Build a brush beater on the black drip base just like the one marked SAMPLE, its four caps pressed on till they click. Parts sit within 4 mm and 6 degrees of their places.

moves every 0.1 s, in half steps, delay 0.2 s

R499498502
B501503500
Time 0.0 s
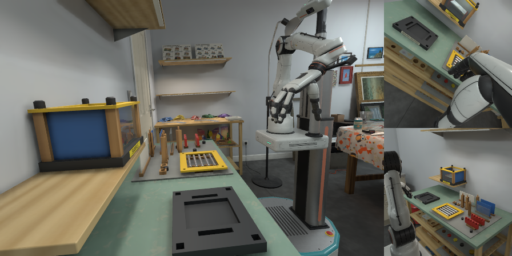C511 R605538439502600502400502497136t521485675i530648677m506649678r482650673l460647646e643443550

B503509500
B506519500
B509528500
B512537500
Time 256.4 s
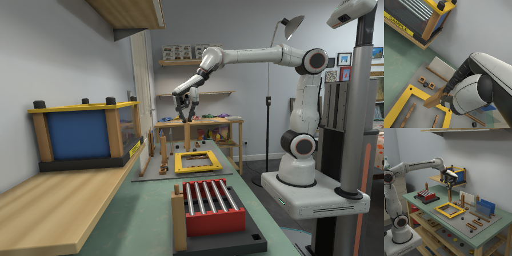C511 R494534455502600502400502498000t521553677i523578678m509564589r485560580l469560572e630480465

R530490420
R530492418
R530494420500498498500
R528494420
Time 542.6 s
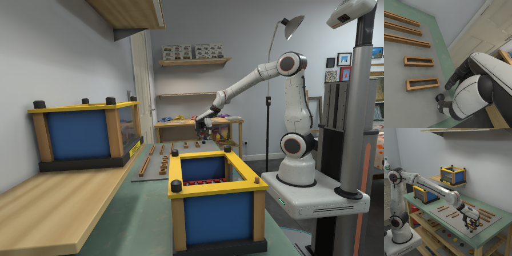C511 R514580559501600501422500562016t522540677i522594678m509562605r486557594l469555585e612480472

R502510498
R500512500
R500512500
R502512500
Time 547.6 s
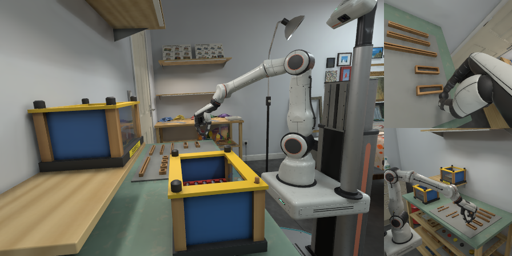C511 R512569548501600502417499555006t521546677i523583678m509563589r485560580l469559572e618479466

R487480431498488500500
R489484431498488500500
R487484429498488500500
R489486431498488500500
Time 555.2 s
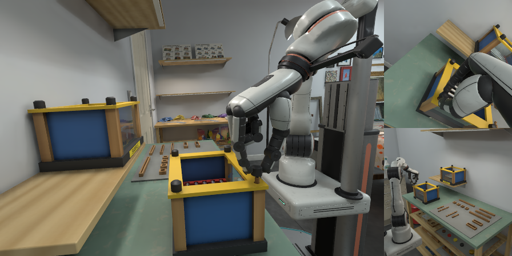C511 R529545341500600502400500497006t522546677i522584678m510564589r486561579l469559572e609482445

R502502502
R500504502
R500504502
R500504502
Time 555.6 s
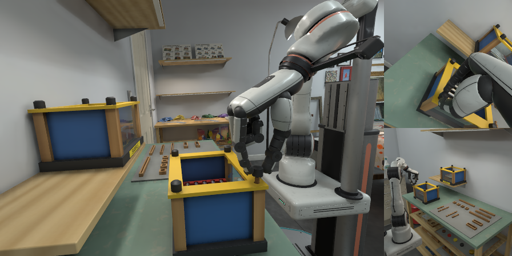C511 R529545341500600502400500497006t522546677i522584678m510564589r486561579l469559572e609482445

hold
R500502502
R500502502
R500502502
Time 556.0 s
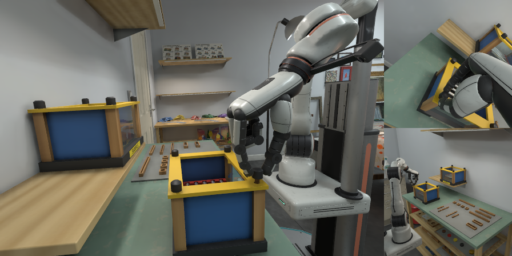C511 R529547341500600502400500497006t522546677i522584678m510564589r486561579l469559572e609482445

R500502502
R500504502
R500504502
R502504502
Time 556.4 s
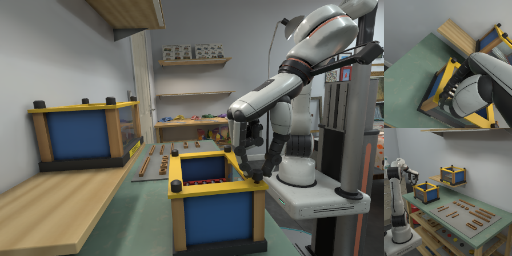C511 R529548340500600502400500497006t522546677i522584678m510564589r486561579l469559572e609482445

hold
R500502502
R500502502
R500504502
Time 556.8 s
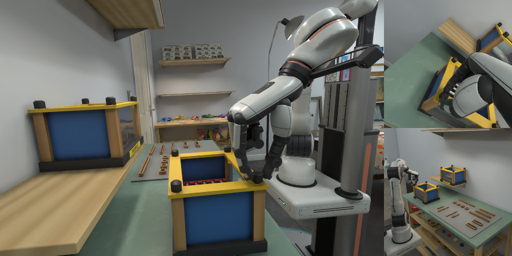C511 R529548340500600502400500497006t522546677i522584678m510564589r486561579l469559572e609482445

hold
R500500502
hold
R500502502
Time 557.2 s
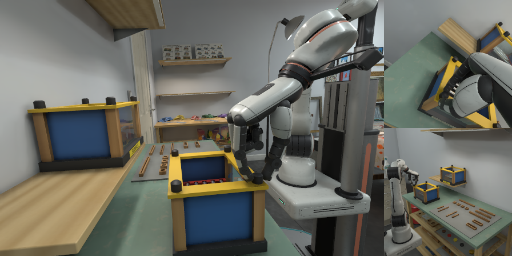C511 R529549340500600502400500497006t522546677i522583678m510564589r486561579l469559572e609482445

hold
R500502502
R500504502
hold
hold
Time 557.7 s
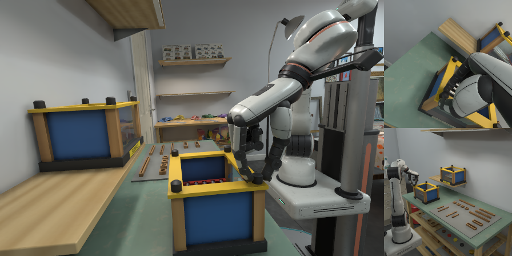C511 R529549340500600502400500497006t522546677i522583678m510564589r486561579l469559572e609482445

hold
hold
hold
R502504502
hold
R500504502
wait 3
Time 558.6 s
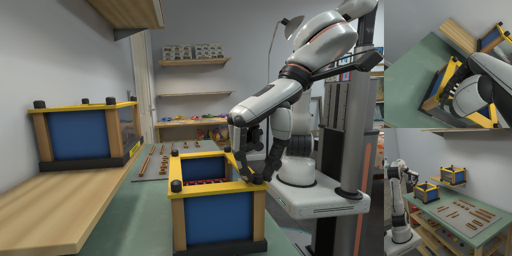C511 R529550340500600502400500497006t522546677i522583678m510564589r486561579l469559572e609482445

hold
R502502502
R502500502
R500498502
hold
R500496502
R500494502
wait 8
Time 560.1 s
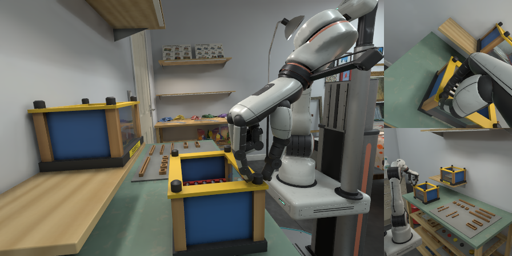C511 R529549340500600502400500497006t522546677i522583678m510564589r486561579l469559572e609482445

R500498504
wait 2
R502498502
hold
Ri502489497
R500498502t500506499i501495499
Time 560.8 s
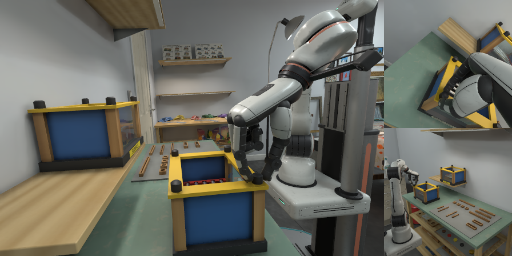C511 R529549341500600502400500497006t522546677i522583678m510564589r486561579l469559572e609482445

Rt500499500i499500500
Ri500501500
Rt500498500
Rt500498500i500502500
Rt500497500i499503500
Rt500492499i499510499m500501504r500497504l500499502
Rt500493500i499510500m500498509r500497509l501497508
Ri499508500m499499506r500499507l501498505
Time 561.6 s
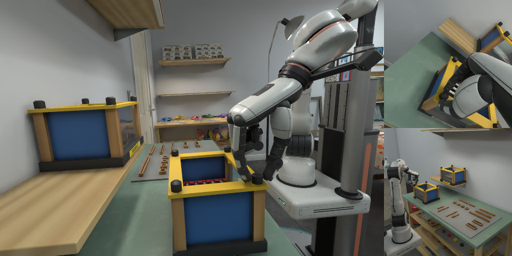C511 R529549341500600502400500497013t521541677i522588679m510564589r486560579l469559572e609482445

Rm499498509r500499504l500499503
Rm499499507r500500503l501498504
Rm500500507
Rm500500503r500500503l501499503
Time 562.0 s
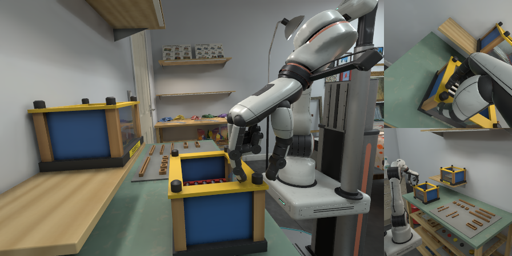C511 R529549341500600502400500497023t521535677i521597678m509562598r486558587l469556578e609482445

Rm500501502r500500503l500500502
Rr500500503l500501502
hold
Rm500500501l500501501
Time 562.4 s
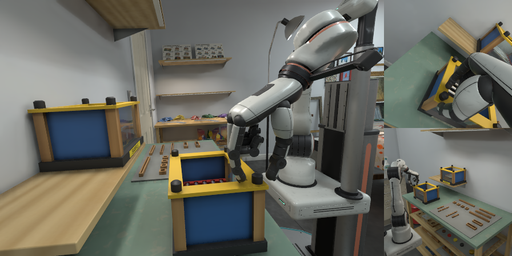C511 R529549341500600502400500497023t521535677i521598678m509562605r486557592l470554583e609482445

R500488502t500495500i500504500r500500501
R500474502t500489500i500510500
R500454506t500485500i500515500
R501438508t500483500i500517500
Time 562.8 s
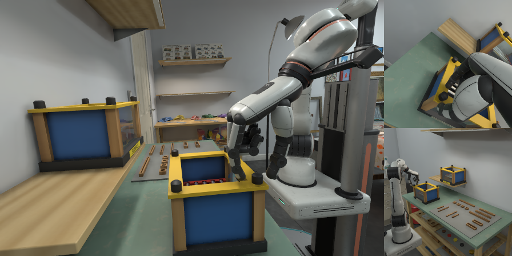C511 R529548341500600502400500497027t521532677i521601678m509562606r486557594l470556584e609482445

R494432527t500483500i500517500
R486438549t500483500i500516500
R479448572t500483499i500516499
R478464582t501484500i500516500
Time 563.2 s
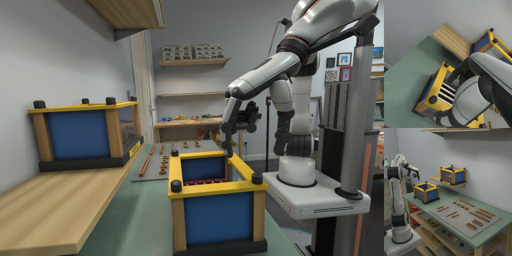C511 R528535344500600502400500497060t521511677i521623679m509562606r486557594l470556585e610482446

R478478588t500484499i500515499
R478482588t500488499i500510498
R478484588
R478486588
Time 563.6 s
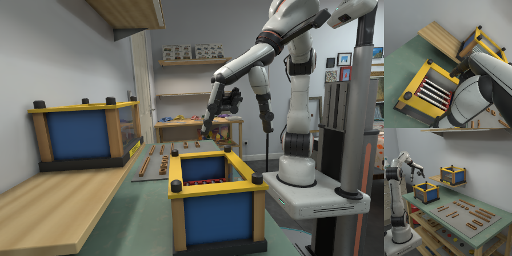C511 R522528364500600501400500497095t521487676i521646677m509562606r486557594l470556585e615480460

R478490588
R479490590
R479490590500500500500
R481490590
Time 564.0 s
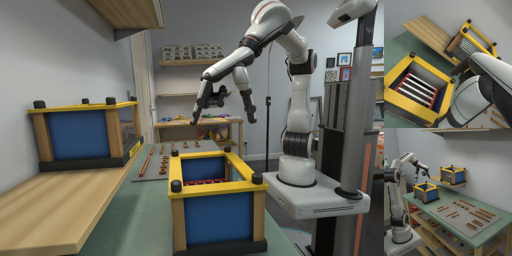C511 R517526383500600501400500497099t521485675i521648676m509562606r486557594l470556585e622480469

R481492590502500500500
R481494592502502500500
R481496592502502498500
R481496590
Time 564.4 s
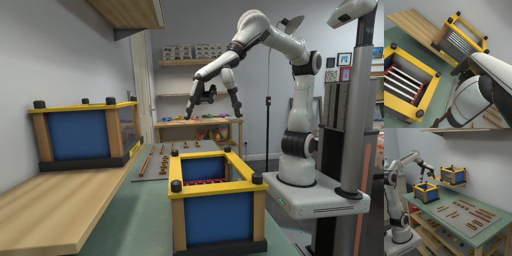C511 R513524403501600501400501497099t521485675i521648676m509562606r486557594l470556585e630481473

R480496584
R485498571
R488500555
R493498541
